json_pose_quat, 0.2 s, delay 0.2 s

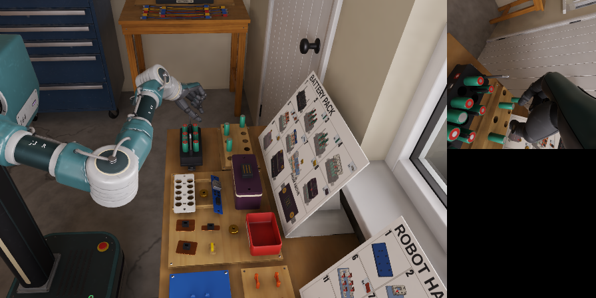R 553 142 135, 56 -9 -82, 18 98 2, 16, tips 15 25 125, 15 68 126, 6 43 74, -10 40 66, -22 39 59. Camera 563 -749 758, 6 75 -65, 100 -6 2
{"arm": {"position": [0.553, 0.142, 0.135], "rotation": [0.299, 0.089, 0.950, -0.020], "gripper": 0.016, "thumb": [0.015, 0.025, 0.125], "index": [0.015, 0.068, 0.126], "middle": [0.006, 0.043, 0.074], "ring": [-0.010, 0.040, 0.066], "little": [-0.022, 0.039, 0.059]}}

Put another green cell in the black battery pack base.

{"arm": {"position": [0.619, 0.183, 0.121], "rotation": [0.294, 0.219, 0.928, -0.062], "gripper": 0.015, "middle": [0.006, 0.044, 0.074], "little": [-0.021, 0.039, 0.059]}}
